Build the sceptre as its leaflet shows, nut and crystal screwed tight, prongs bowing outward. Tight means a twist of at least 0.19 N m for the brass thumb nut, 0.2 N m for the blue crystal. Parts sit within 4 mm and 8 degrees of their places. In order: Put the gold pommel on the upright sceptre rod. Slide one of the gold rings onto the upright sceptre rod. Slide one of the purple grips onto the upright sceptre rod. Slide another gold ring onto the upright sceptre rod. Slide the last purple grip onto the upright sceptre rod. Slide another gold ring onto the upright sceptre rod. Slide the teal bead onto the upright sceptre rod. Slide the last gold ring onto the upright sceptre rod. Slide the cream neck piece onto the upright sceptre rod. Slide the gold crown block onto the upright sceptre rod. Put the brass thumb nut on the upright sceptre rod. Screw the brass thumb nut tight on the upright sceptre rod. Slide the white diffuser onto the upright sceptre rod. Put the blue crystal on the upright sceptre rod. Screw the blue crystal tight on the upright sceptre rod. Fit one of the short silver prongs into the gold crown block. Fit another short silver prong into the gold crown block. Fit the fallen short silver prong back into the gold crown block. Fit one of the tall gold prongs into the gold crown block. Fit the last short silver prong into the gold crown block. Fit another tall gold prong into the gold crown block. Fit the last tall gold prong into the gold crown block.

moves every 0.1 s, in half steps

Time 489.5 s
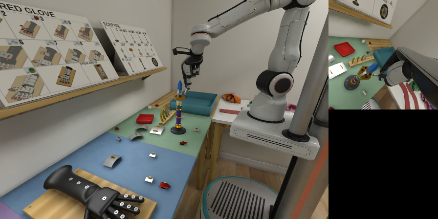C522 R536551471507600507487494599000t522554677i523578678m509564588r486561579l469559572e637451435

R500500500
R496500501
R493500500
R491500502
R492500499
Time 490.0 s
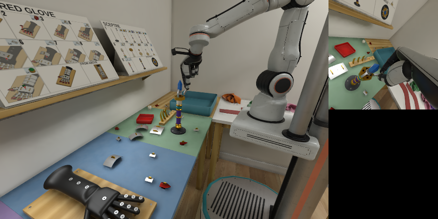C522 R534551471507600507487494599000t522554677i523578678m509564588r486561579l469559572e635451435

R492500499
R493502500
R494504502
R498506501
R500508500
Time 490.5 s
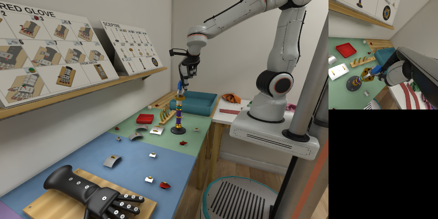C522 R532552471507600507487494599000t522554677i523578678m509564588r486561579l469559572e633451435

R503510500
R503510500
R501508502
R501508502
R501510502
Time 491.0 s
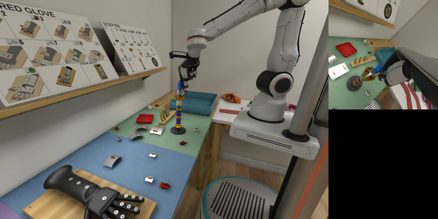C522 R532555471507600507487494599000t522554677i523578678m510564588r486561579l469559572e631451435

R503510500
R503506500
hold
Rt502512496i502488496
Rt502511497i502489497
Rt502512496i502488496
Rt501506498i501494498
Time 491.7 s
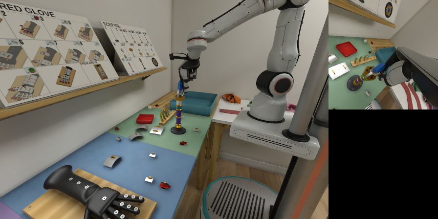C522 R532556471507600507487494599000t522554676i523578678m510564588r486561579l469559572e631451435

Rt500500499i500500499
Rt500499500i500501500
Rt500499500i500502500
R501500502t500498500i499502500
Rt500498500i499503500
